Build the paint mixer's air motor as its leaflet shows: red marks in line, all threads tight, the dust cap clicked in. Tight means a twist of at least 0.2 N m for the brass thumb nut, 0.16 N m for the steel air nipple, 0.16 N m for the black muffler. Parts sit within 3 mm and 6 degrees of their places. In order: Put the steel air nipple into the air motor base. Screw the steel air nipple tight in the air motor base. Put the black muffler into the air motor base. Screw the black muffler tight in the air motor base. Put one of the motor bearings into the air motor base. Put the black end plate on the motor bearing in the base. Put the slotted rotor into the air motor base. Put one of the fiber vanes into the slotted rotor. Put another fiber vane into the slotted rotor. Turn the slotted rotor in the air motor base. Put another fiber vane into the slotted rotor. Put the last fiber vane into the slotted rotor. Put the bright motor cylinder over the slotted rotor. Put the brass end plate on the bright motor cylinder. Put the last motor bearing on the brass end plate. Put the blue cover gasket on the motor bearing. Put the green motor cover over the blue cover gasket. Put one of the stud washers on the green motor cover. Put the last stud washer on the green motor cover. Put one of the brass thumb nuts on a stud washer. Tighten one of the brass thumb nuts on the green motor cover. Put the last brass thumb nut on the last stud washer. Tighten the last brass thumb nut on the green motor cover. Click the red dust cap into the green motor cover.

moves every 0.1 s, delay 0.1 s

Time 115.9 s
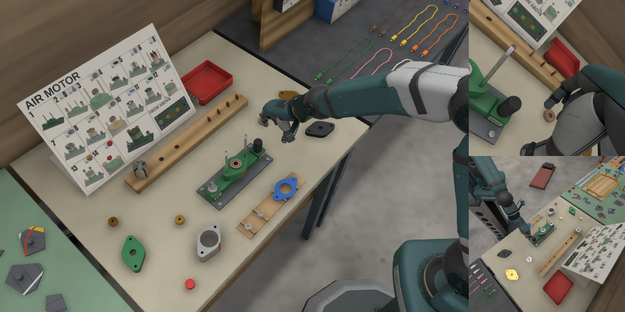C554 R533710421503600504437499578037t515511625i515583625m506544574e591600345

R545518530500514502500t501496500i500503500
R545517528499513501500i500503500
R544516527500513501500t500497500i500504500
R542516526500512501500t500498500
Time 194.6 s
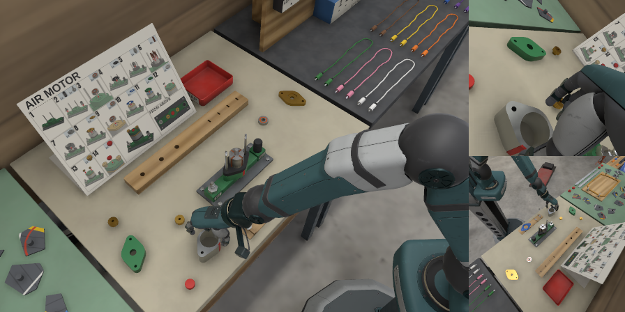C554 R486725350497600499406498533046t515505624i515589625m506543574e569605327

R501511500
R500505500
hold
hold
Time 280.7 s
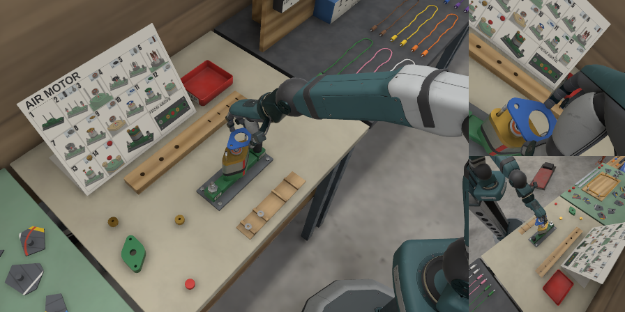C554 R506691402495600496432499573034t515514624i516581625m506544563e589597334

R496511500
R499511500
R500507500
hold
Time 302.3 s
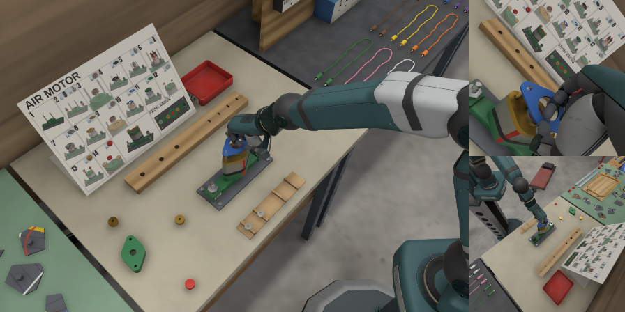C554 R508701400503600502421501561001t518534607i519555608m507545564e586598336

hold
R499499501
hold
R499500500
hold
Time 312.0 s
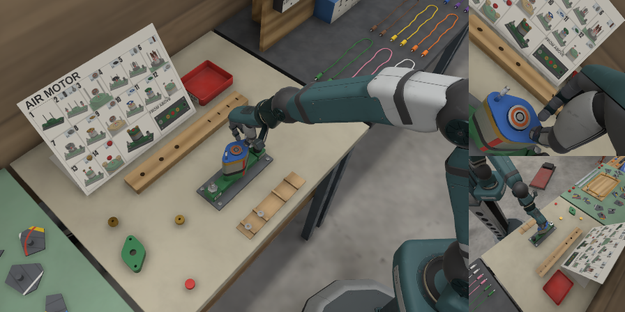C554 R507702407499600501426499568004t515533624i516560625m506544575e585600339

R470479471504484497500t500497500
R463488466506481496500t500494500i499507500
R459502463506480496500t500498500i500503500
R458513462506480497500t500492500i500508500
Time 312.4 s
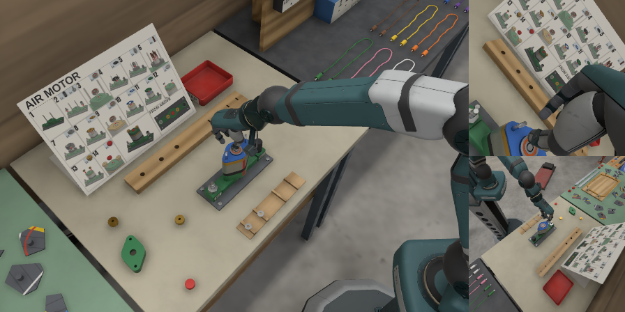C554 R497694397503600507414499551010t515529624i515564625m506544575e584599335

R460519462507481498500t500498500i500502500
R462521461507481499500t500490500i500509500
R463522460507481499500t500498500i500502500
R462522460507481499500t500490500i500510500
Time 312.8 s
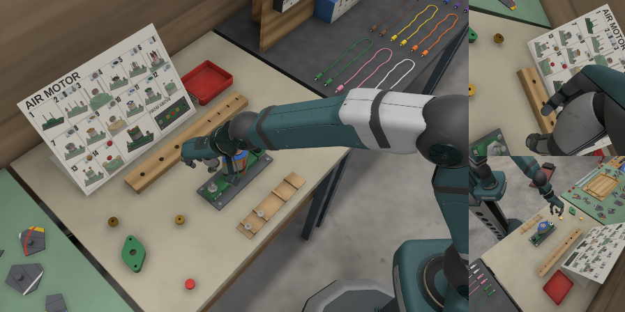C554 R481701382503598518403499526018t515524624i515570626m506544575e574603334

R461521461508481500500t500498500i500502500
R460521462508482501500t501490500i500510500
R461522462508482501500t501498500i500501500
R461522461508483501500t500489500i500510500
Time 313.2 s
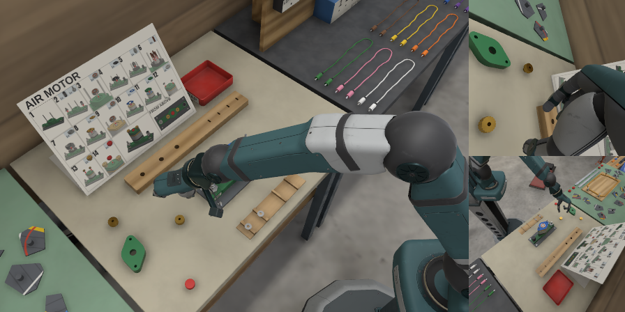C554 R463710366497595530400498496032t515515624i515579626m506544575e561611330

R461522460508483502500t500498500i500501500
R463521461509483503500t500489500i500511500
R466522463509484504500t500498500i500502500
R473520469507487503500t500492500i500508499
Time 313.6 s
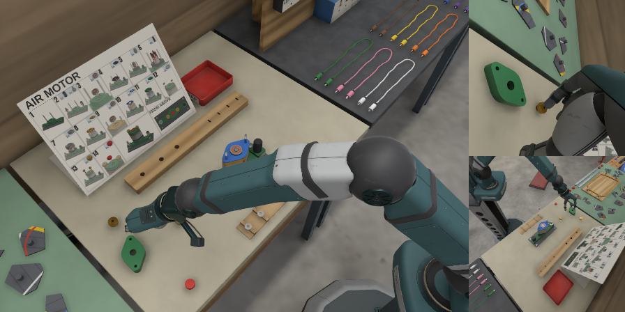C554 R449718353489591539403499475040t515509624i515584626m506544575e552618327

R481518478505491503500t500495500
R489516487503495502500i500505500
R496517494
R498512497
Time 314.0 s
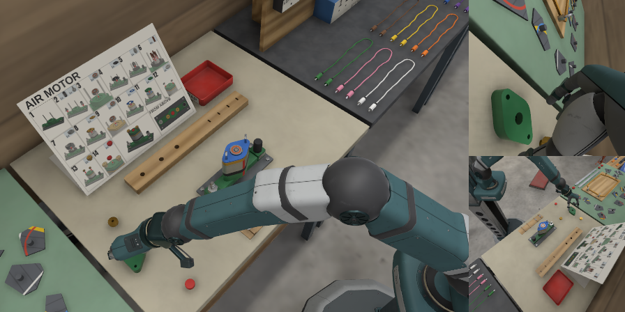C554 R440726344480588544408498461051t515502624i515592625m506544575e546625324

hold
R500501499
hold
hold
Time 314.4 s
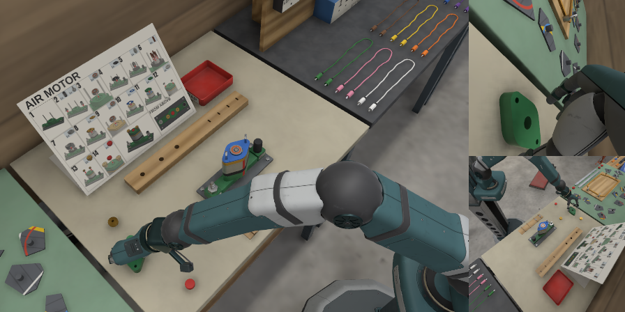C554 R440729344479587544408498461052t515501624i515593626m506544575e544627324

R500504500
R500510499
R500514499
R500514500
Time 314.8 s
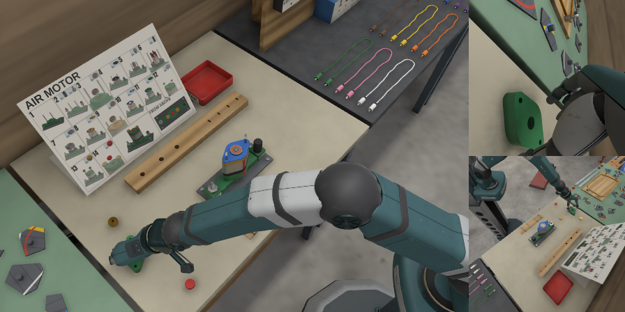C554 R440731343479588544408498461052t515501624i515593626m506544575e544628324

R501509500
R501505500t500503500i500499500
Rt500505500i500496500
R500501500t500505500
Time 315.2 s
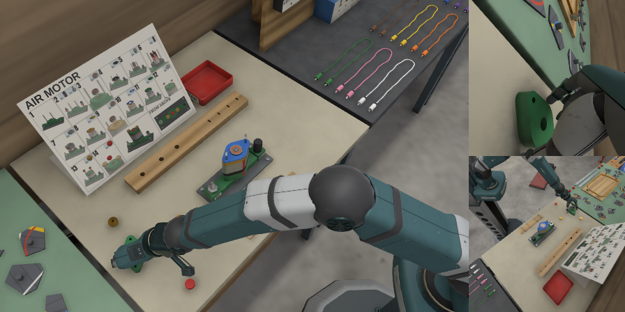C554 R440735343479588544408498461052t515501624i515593626m506544575e542630324

Rt500505500i500496500
Rt500505500i500496500
Rt500505500i500496500
Rt500504500i500496500
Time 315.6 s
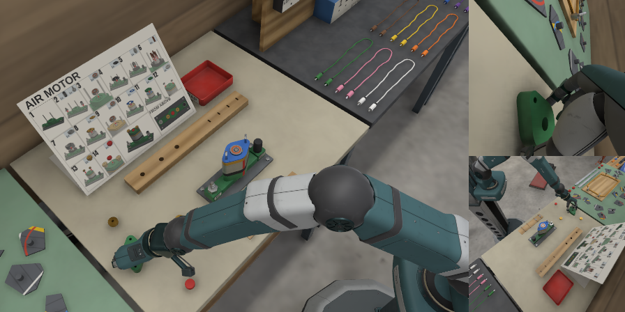C554 R440735343479588544408498461042t515508624i515587626m506544575e542630324

Rt500504500i500496500
Rt500504500i500496500
Ri500496500
Rt500498500i500495500
Rt500502500i500497500
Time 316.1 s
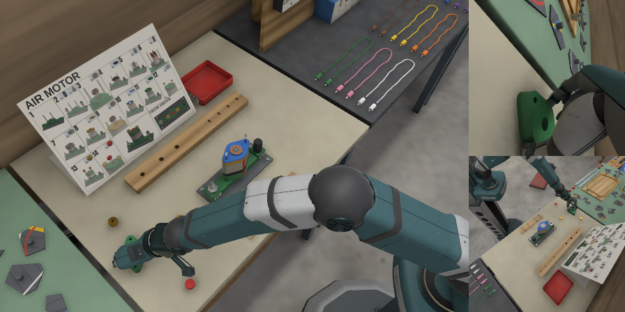C554 R440735343479588544408498461036t515512624i515582626m506544575e542630324

Rt501508499i501493499m500500497
Rt501514499i501489499
Rt501514499i501489499m500500497
R499500500496504499500t501515499i501487499m500500497
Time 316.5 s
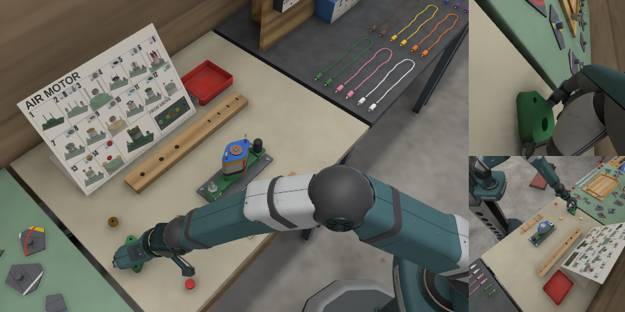C554 R440735343479588544408498461034t515513624i515581625m506544572e542630324

R498500501490509497500i501486498m500500497
R498499502486514496500m500500497
R498499502485516496500m500500497
R498499502485517496500
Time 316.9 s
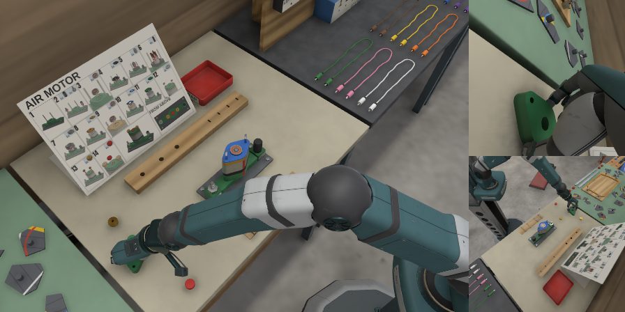C554 R440735343489594533403497475033t514514624i515581625m506544569e542631325

R499499502485517497500m500500497
R499500502485518499500
R500499502486518500500m500500497
R500499503487518501500
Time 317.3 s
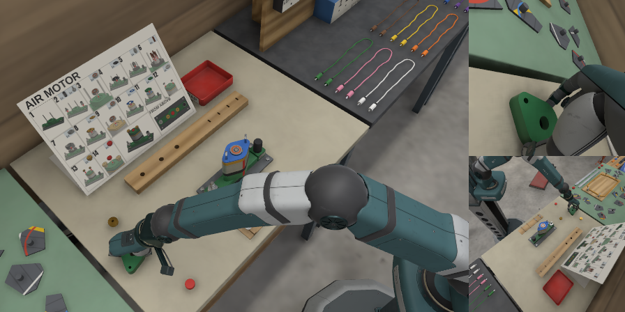C554 R439735343498599514400498500033t514513625i515580625m506544565e541633326

R500499503488516501500
R500500502492511501500i501487499m500501498
R500500500496505501500
hold
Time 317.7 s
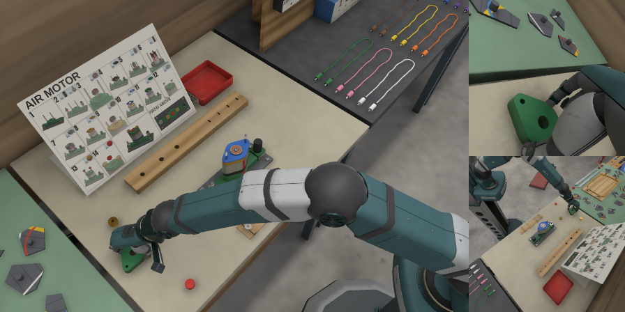C554 R440735344498600500402498519034t515514625i515580625m506544563e541633327

hold
R500493500
R500488500t503521496i502479496m500500501
R500489500t503527495i502474495
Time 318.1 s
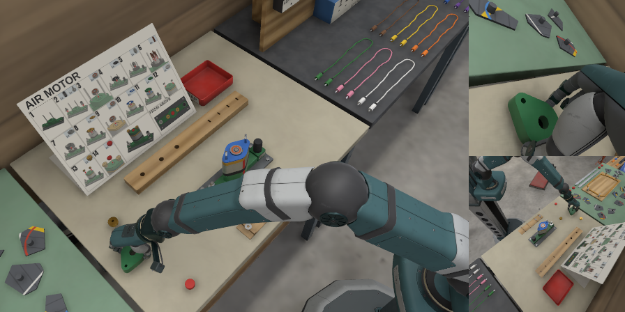C554 R439733344498600500402498520034t515514625i515581625m506545562e541632327

Rt502527494i502473494
Rt502528493i503472494
Rt501528494
R501498500501499500500
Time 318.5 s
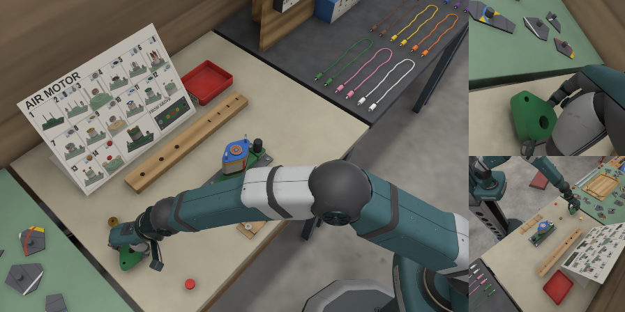C554 R440731343498600500402498520033t516515624i515580625m506545563e542631327

R501494498505493499500
R500490497509488499500
R500495497509488499500
R501504499506492500500
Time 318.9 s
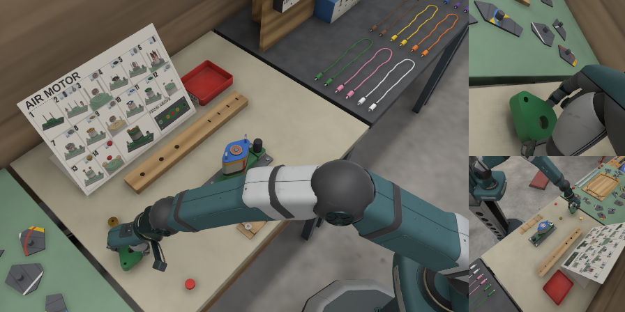C554 R440729343498600508400497509033t515515624i516580625m506545563e543630326

R501510500
R500510500501499500500
R500509500
R500508500t501521496i501479496
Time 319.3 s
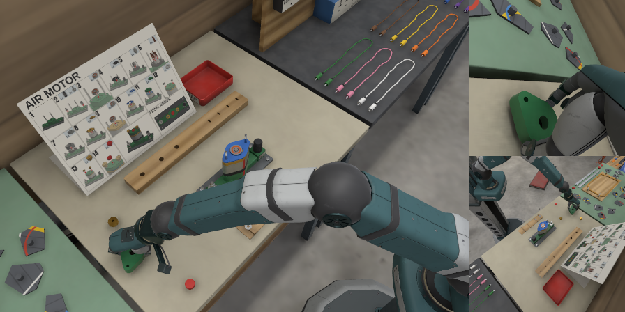C554 R440733343498599512400497504033t515515624i516580625m506545563e542631326

R500505500t500507499i500493499
R500502500t500499500i500501500
Rt500497500i501503500
Rt500495500i501505500
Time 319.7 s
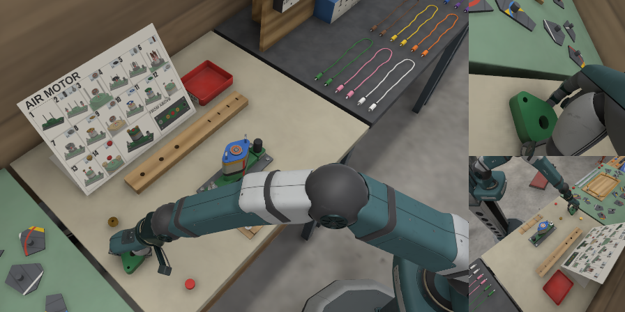C554 R440735343498599512400497504035t515513624i515582625m506545563e541633326

Rt500485500i500514500m500499505
Rt500487500i500512500m500498507
Rt500492500i500506500m500498508
Rt500499500i500499500m500500506
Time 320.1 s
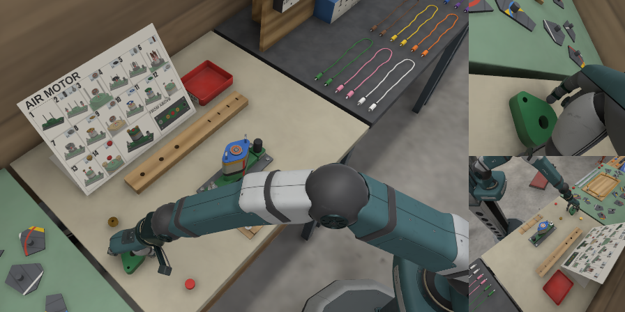C554 R440735343498599512400497504054t515500625i515595625m506543569e541633326

Rm500501504
hold
hold
Rt500491499i500510499m500500501
hold
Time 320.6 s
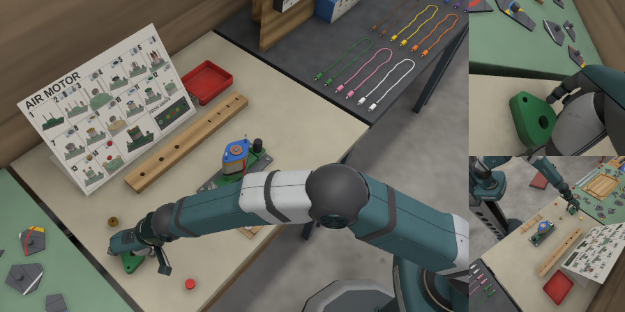C554 R440735343498599512400497504053t515500625i515593625m506544574e541633326

hold
Rt500497500
hold
hold
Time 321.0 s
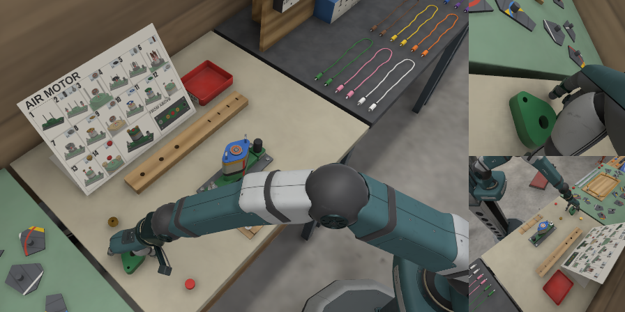C554 R440735343498599512400497504067t515491624i515603624m506544574e541633326

hold
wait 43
R500495500499501500500t500503501i500494502
R500487500498503500500t500508502i500489503m500500498
R500480500496506500500t500511500i500487500m499500500
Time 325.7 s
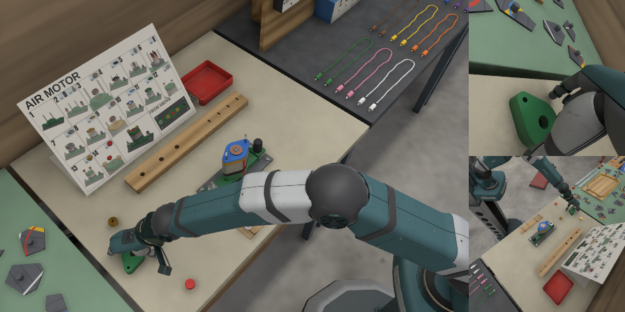C554 R440734343498599511400497504066t515491624i515602625m506544574e541632326

R500479501493509500500t500510499i500491499
R499487502493509500500t500506499m500500501
R499501501t500506500i500495500m501500499
R500508500t500501500i500501500m501500500
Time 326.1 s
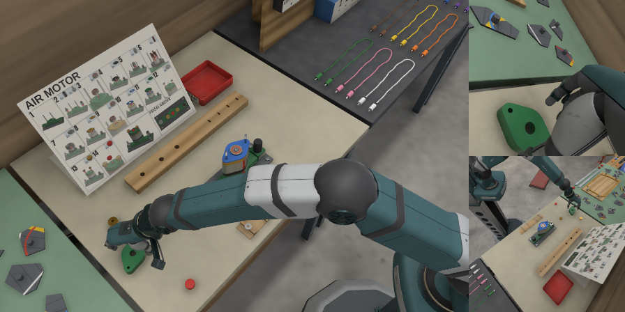C554 R440727343498600503401498515048t515503624i515589625m506544574e543629326

R500506500i500501500
R500502500
hold
hold
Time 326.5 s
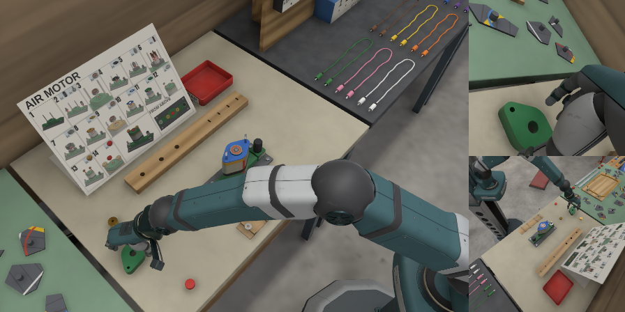C554 R440729343499600503401498516047t515505625i515589625m507544574e543630327

R500506500
R501511500
R500514500
R500512500
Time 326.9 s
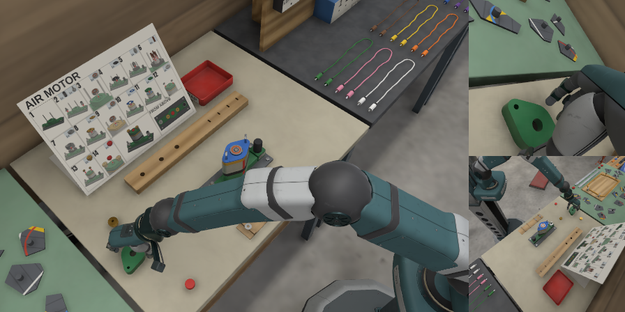C554 R440732343499600503401498516047t515504624i515589625m507544574e542631327

R500508500
hold
hold
R500500500t500504500i500494500
hold
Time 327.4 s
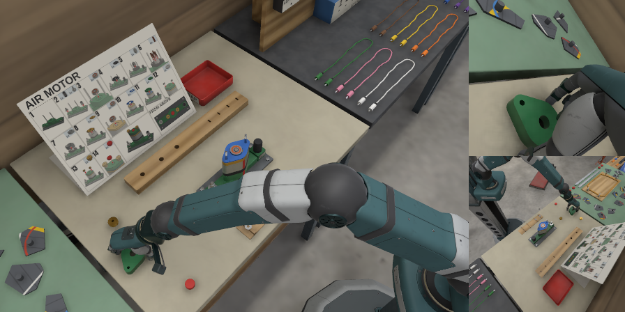C554 R440735343499600503401498516047t515504624i515589625m507544574e541633327

Rt500504500
Rt500504500i500495500
Rt500504500i500495500
Ri500499500
Rt500504500i500501500
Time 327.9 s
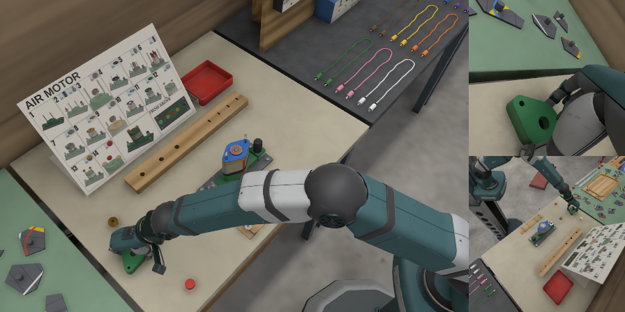C554 R440735343499600503401498516037t515511625i515582625m507544574e541633327

Rt500504500i500494500
Rt500514498i501484498m500500497
Rt501524496i502474495
R500499500t502526496i503474495m500500497
R500493500t502528495i503473494m500500497
R500487500m500500497
R501489500m500500497
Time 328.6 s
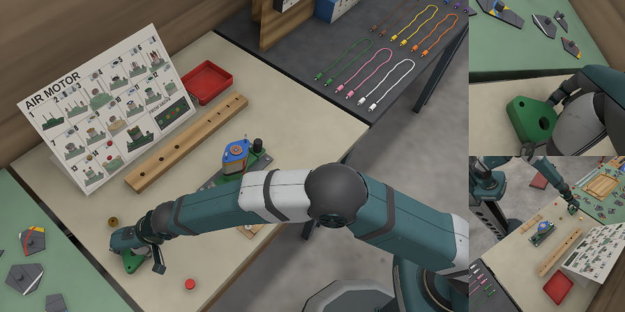C554 R440734343499600503401498516034t515512624i516579625m507544570e541633327

R501495500m500500497
hold
Rm500500497
R502497502500501501500
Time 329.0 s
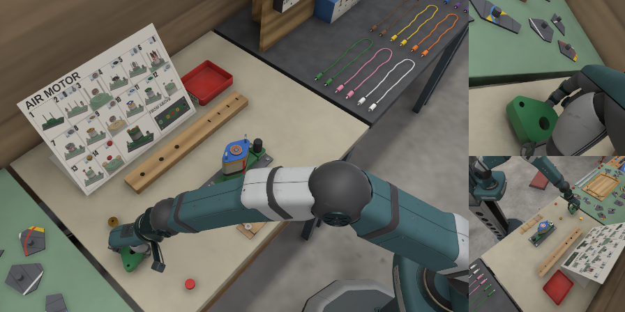C554 R440732343499600503401498516034t515513624i516579625m507544567e542631327

R510491509500502501500
R520483517499504500500m500501498
R529474525499506500500
R535469531499508501500
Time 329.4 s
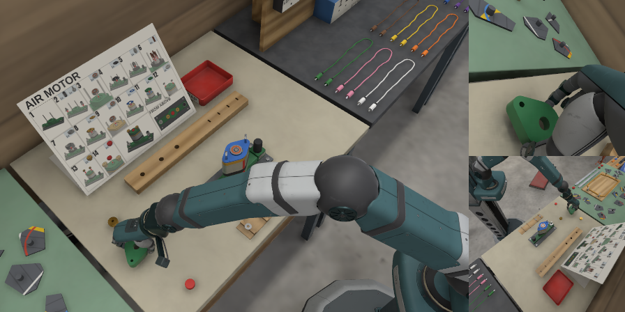C554 R443728346498600502402497519034t515513624i516579625m507544564e545627328

R538468534499509501500
R538469535499509500500
R536470536499509500500
R535471538499510500500
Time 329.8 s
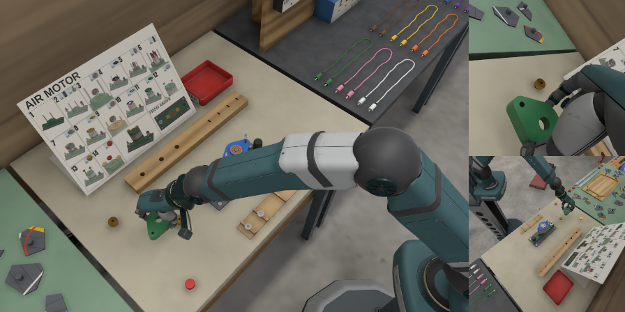C554 R458716359496600501405496530034t515513624i516579625m507545563e557614331

R535470538499510500500
R536469537499510500500
R537468536500510501500
R539469537500510501500
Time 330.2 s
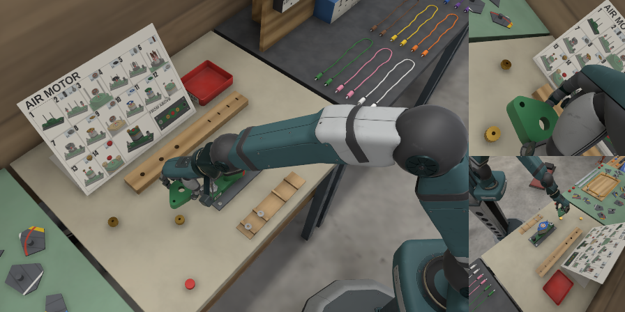C554 R472704373496600500410496543034t515513624i516579625m507545563e570605333

R541473539500511500500
R542477540499512500500
R542482540499512501500
R541486539500512501500
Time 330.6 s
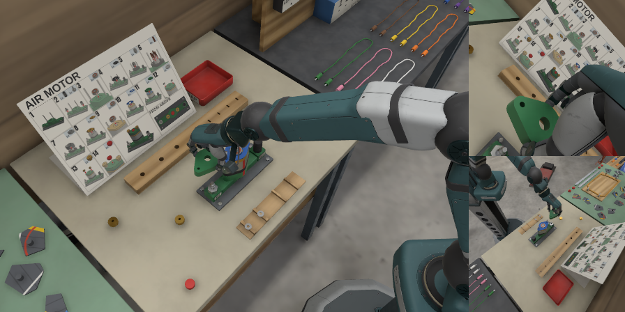C554 R488693388494600500418495557034t515513624i516579625m507545563e582599333

R533492532500510500500
R524496523500507500500
R515503515500504500500
R510507510500503500500
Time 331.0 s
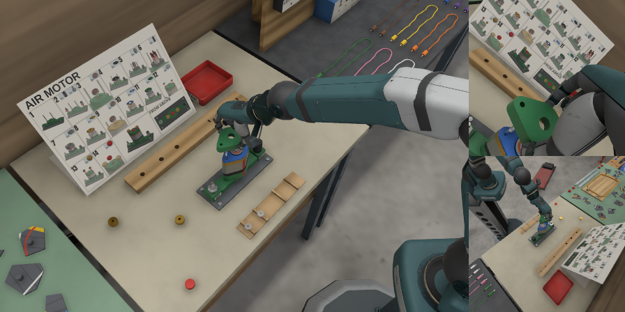C554 R501689400492600501427494568034t515513624i516579625m507545563e589597333

R505512505t504528494
R502513503
R501509501
hold
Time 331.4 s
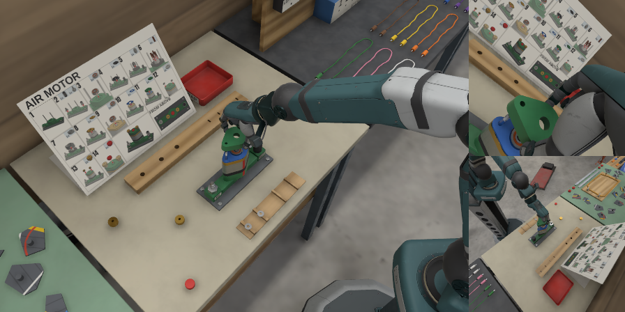C554 R504693402492600501428494570034t517513624i516579625m507545563e588597335

Rt501527495i502473494
hold
hold
R500500500501498499500
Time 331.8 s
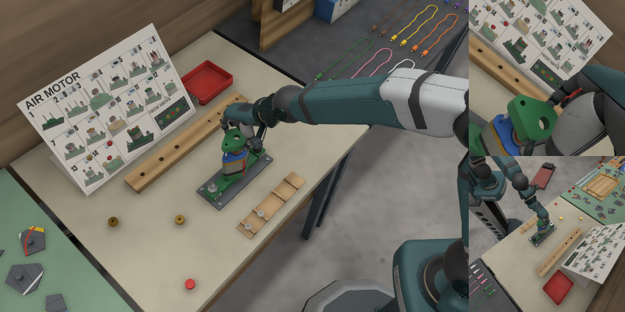C554 R504694402493600501428494570034t517513625i515579625m507545563e588598335

R500500500502497498500
R500501500502497499500
R500502500502498499500
R500504500t500527494
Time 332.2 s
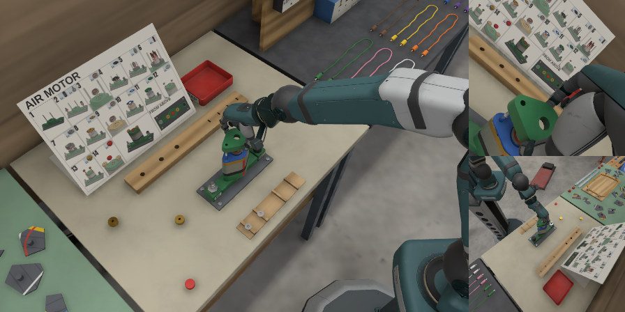C554 R504694403494600503426494567034t517513625i515579625m507545563e587598335

R500505500
R500506500
R500505500
hold
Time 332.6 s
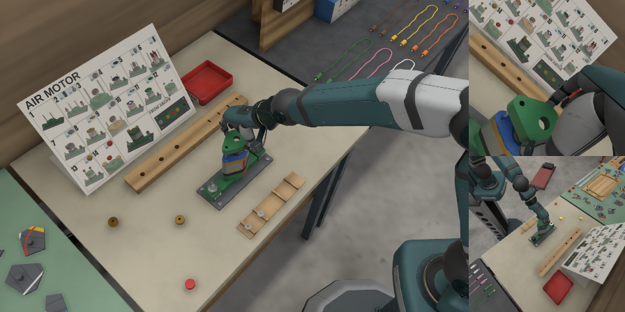C554 R504696403494600504425493566034t517513624i515579625m507545563e587598336

R500501501
hold
Rt499527495
hold
R501503499
R501507498500499500500
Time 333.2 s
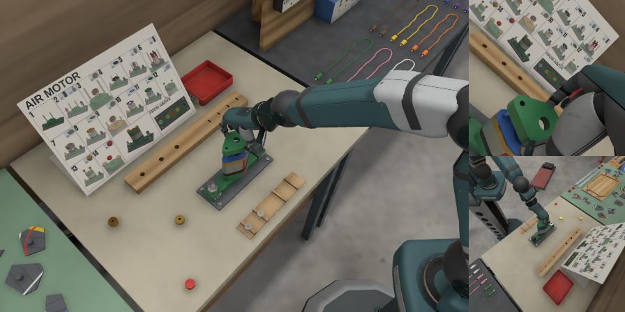C554 R504698403494600503425494566034t517513624i515579625m507545563e586598336

R500507498
R500505498
R500503498
R500503498
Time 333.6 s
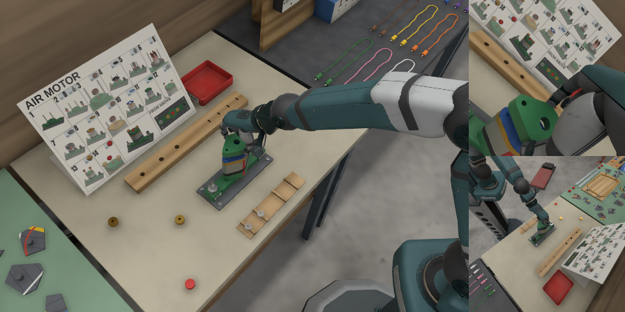C554 R504700402494600504425493566034t516513624i515579625m507545563e586599337

R500503498
R499503498
hold
R500501498
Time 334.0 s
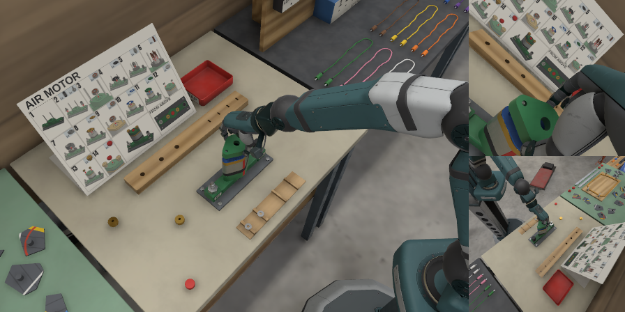C554 R503701402494600503425494566033t516513624i514579625m507545563e585599337

hold
hold
R499503499499499498500
R498506500498499496500
R498507500498499497500
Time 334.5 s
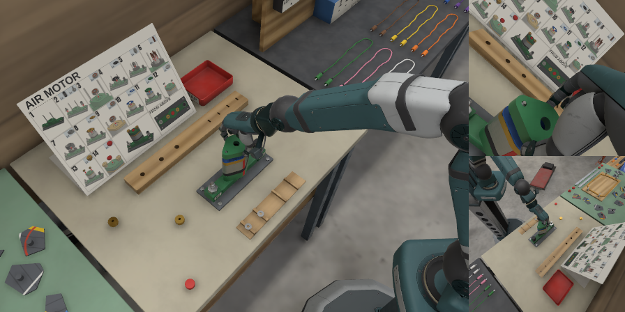C554 R503702402495600503425494566033t515513624i514579625m507545563e584600338

R499506500
hold
R499502500t499527495
hold
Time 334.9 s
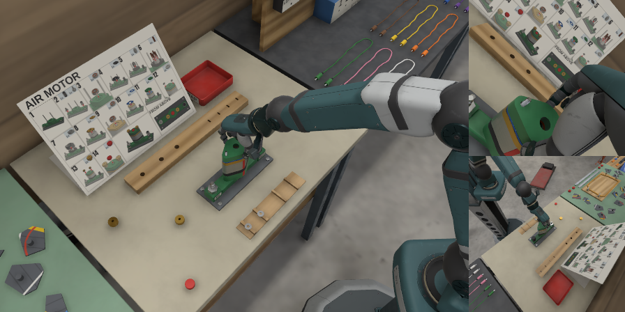C554 R503704402498600501424498565034t515513624i514579625m507545563e583601339

hold
R500501500t498523496i503477496
Rt498519498i503481498
Rt498507501i501498502m500500503
Rt499491502i500516501m500499507
R499501499t500477499i500524499m500498508
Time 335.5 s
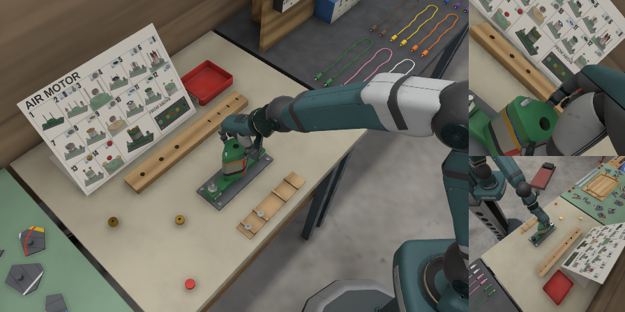C554 R503704402498600501424498565035t515512625i515579626m507545564e583601339

Rm500499508
Rt501484497i501513497
Rt500493498
Rt500497499i500503499
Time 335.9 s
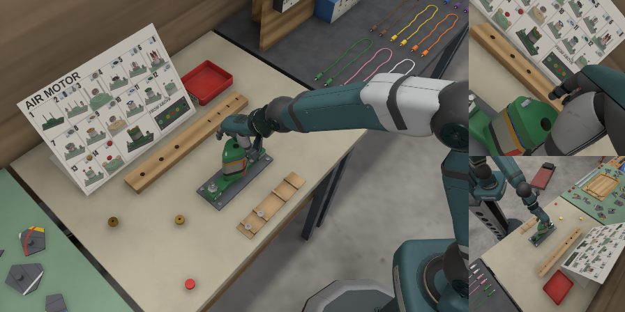C554 R503704402498600501424498565067t515491624i515603625m507543573e583601339

hold
R501495497t500503501i499497501
R502484489499499500500i500497501
R504474479t500509501i500490501
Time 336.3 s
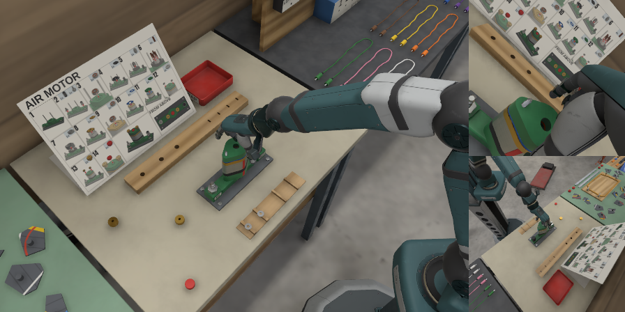C554 R503703401498600501424498565069t515489623i515604624m507543574e583601339

R508470468498498500500t500507501i500492501
R510479462498497500500t500511500i500488498
R509500460498497501500t500510496i500493499
R507521462498497501500t500510492i500491492
